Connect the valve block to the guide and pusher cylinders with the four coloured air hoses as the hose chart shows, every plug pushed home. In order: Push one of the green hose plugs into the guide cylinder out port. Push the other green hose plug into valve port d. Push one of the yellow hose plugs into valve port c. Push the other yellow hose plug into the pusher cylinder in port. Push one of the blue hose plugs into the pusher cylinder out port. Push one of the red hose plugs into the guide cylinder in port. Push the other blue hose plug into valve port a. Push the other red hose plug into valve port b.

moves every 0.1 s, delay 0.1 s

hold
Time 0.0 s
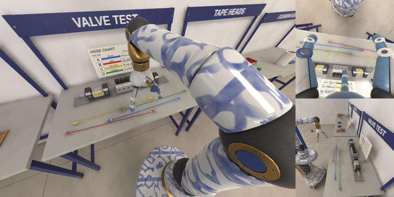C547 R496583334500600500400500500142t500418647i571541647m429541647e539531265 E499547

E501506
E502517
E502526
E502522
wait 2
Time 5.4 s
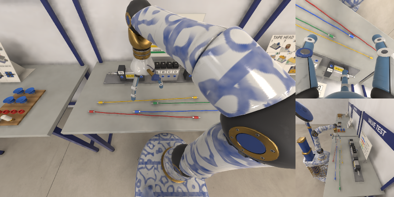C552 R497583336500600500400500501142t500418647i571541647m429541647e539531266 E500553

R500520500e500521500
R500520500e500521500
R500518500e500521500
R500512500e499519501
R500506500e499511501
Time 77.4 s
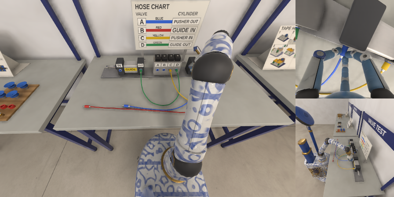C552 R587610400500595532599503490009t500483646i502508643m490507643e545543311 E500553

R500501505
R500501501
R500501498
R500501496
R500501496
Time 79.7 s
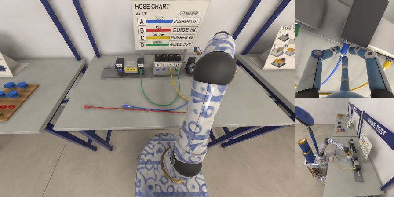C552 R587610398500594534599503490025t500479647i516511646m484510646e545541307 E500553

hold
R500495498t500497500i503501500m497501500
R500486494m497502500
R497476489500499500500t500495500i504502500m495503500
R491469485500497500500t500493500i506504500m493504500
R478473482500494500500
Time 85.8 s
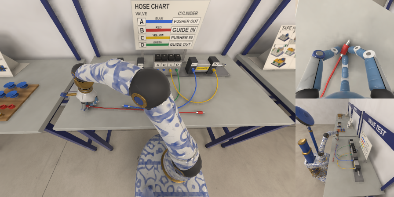C552 R414624336465594500512505599018t500481647i516509647m489508644e503544294 E500553

Rt500506498i494497497m499499501
Rt500515493i484491490m510493494
Rt500523488i476486483m518488487
Rt500524486i477484482m521486483
Rt500523487i484484486m518486485
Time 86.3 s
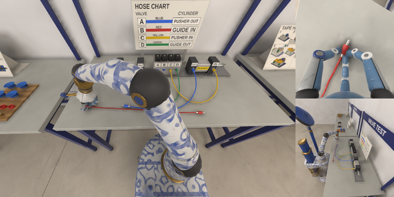C552 R414624336465594499512505599008t500483646i505508643m493507642e503544294 E500553

Ri486483488
Ri482484484m518487486
hold
R500499501
R500489501
R501476502501501500500
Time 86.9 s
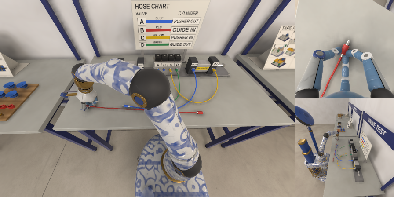C552 R414622336465594500512505599008t500483646i505508643m494507642e503543294 E500553

R504467503501503500500t500517492i488488490m512490492
R507468508500508500500t500516492i489488491m510491493
R512477513500514499500
R516484517500517499500
R518487518500519500500t500518491i488488490m512490491
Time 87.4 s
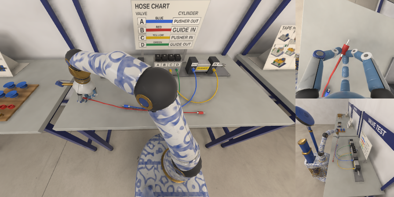C552 R419609341467594506530504595008t500483646i505508643m493507643e507541291 E500553

R518488519500519500500t500520490i485486488m515489489
R518489519501519500500t500522488i483485485m517487487
R518491520501519499500t500523488i482484484m518487486
R519493520500519499500t500521489i484485486m515488488
R518496520500519499500t500523487i481484484m518487486
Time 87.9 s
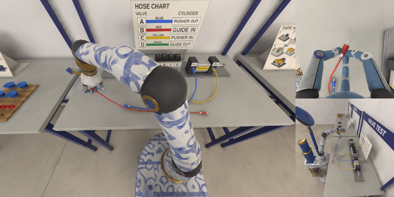C552 R429603352471594518561504579008t500484646i505508643m494507642e510539289 E500553

R519497520500519500500t500521489i484485486m516488488
R519498520501519500500t500522488i482484485m517487487
R519500521501519499500t500523487i481484484m518486486
R518501521500519499500
R519502521500520499500
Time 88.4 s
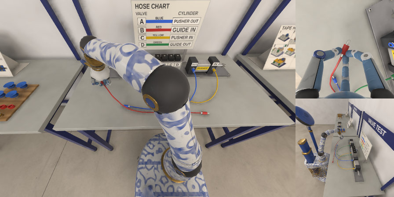C552 R439603363479594527585504553008t500484646i505508643m494507643e510538289 E500553

R519502521500520500500t500518491i487487489m512490491
R519501521501519500500
R519501522501519499500t500517492i488488491m511491492
R519501521500519499500
R517503521500518499500
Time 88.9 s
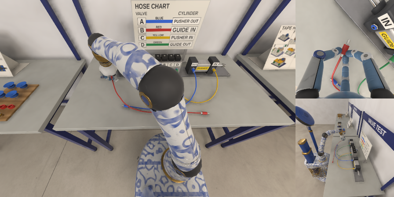C552 R450604375490594532598503519008t500483647i505508644m493507643e508540292 E500553

R515504521501516500500
R510507522501513500500
R506511523500511500500
R502514522500508500500
R500512519500506500500
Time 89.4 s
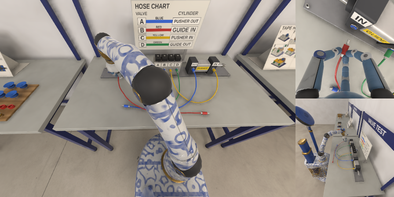C552 R455608386498594534600503496008t500483647i505508644m493507643e503546298 E500553

R500508513
R500504506501501500500
hold
hold
hold
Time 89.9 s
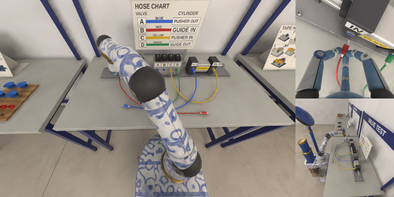C552 R455611390499594534600503494008t500483647i505508644m493507643e501548301 E500553

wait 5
R498498503
R496497505
R496498506499499500500
R498499506
R500499506
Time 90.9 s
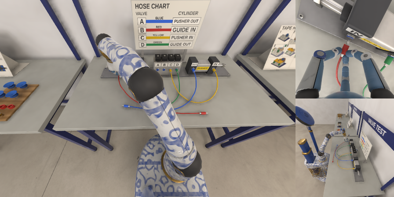C552 R454610392499594534600503494008t500483647i505508644m493507643e500550303 E500553

R500500505
R500500504
R500500504
Rt500519489i486486488m515489489
Rt500522488i484485486m517487487
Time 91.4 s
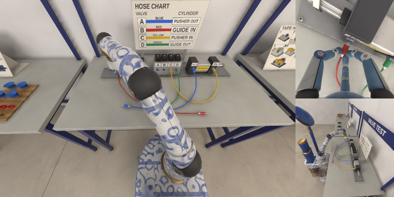C552 R453610394499594533600503494008t500483647i504508643m493507643e500551305 E500553

Rt500524486i482483483m520486484
hold
hold
R501499503501500500500t500523487
R501499503501499500500
R501500504501498500500
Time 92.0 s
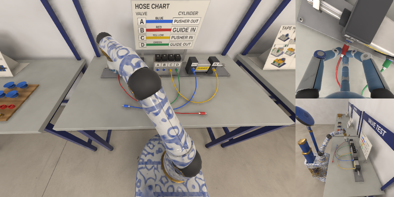C552 R453610394499594534600503495008t500484646i504509643m493507643e500551305 E500553

R501500505
R501500507
R501500508
R501500509
R500500511
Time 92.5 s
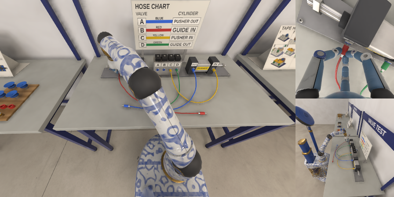C552 R454610396498594534600503497008t500484646i503509643m492507643e500552307 E500553

R501500512501500500500
R501500513
hold
R501501511
R501500508
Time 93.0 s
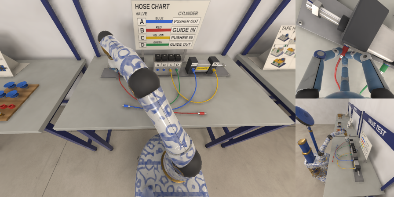C552 R453610398498594534600503497009t500484646i501509642m490507643e499554309 E500553

hold
R501500504
R502500500
R502500497
R501500495
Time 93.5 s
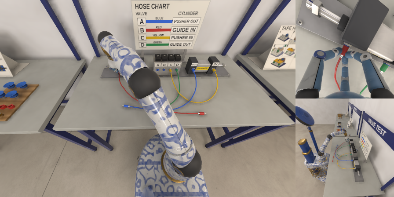C552 R454610397498594534600503497008t500484646i502509643m491507643e500552307 E500553

hold
hold
Rm520486485
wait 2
R500500497t500512494i491491493m510493493
Rt500501500i499500500m500500499
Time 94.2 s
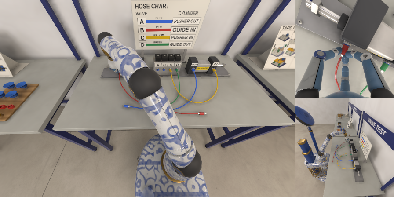C552 R454610396498594535600503497008t500484646i503508643m492507643e500552306 E500553

Rt500499500i501501500m499500500
Rt500499500i501501500m499501500
R500500498t500498499i501501499m498501500
Rt500498500i502501500m497501500
Rt500497500i502501500m496501500
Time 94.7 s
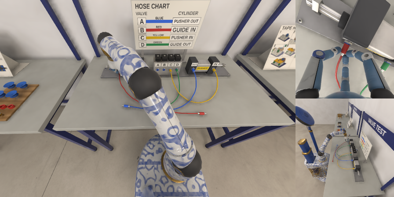C552 R454610396499594535600503497014t500480647i506510643m490508643e500552306 E500553

Rt500499500m497501500
Ri506501501m497501501
Ri508501502m496501502
Ri509500502m495501502
Rt500499500i507500502m496501502
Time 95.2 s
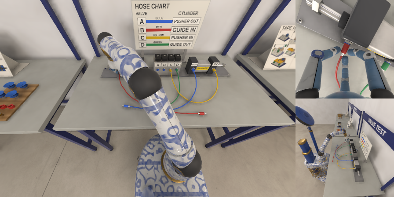C552 R454610396499594535600503497022t500479647i514511645m485510645e500552306 E500553

hold
Rm498501501
hold
R500494498t500498500i503501500m497501500
R500485494
R501476488500498500500t500495500i506503500m495503500
